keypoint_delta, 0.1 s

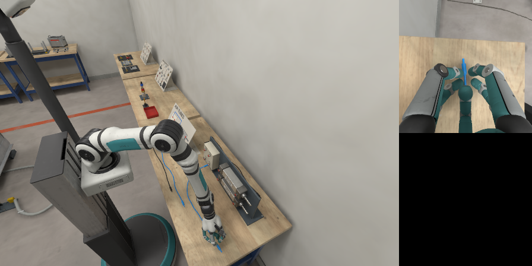R 91 1036 355, 23 87 -43, -85 39 34, 24, tips 0 -19 144, 21 -7 146, 12 16 146, 12 -17 93, -11 -4 140. Base. Camera 1090, 0 65 76, 100 -1 0

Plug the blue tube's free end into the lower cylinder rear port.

R500500500504498498496502501t500497502i500500500m500500500r500500500l494498505
